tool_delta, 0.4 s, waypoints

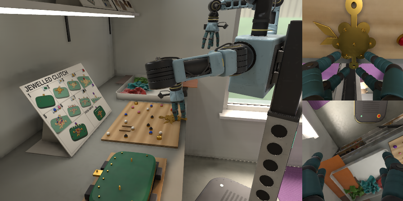R 363 149 1308, 0 100 0, -62 0 -78, 112, tips 19 -66 131, 19 66 131, -19 66 131, -19 -66 131. L 145 440 939, 20 98 -4, 18 0 98, 44, tips 19 30 131, 19 -30 131, -19 -14 131, -19 14 131. Base. Camera 476, 0 36 93, 100 0 0

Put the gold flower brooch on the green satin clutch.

R500500500500500500500 L495500501500500500498t500499500i500501500m500486500r500514500 B500500500
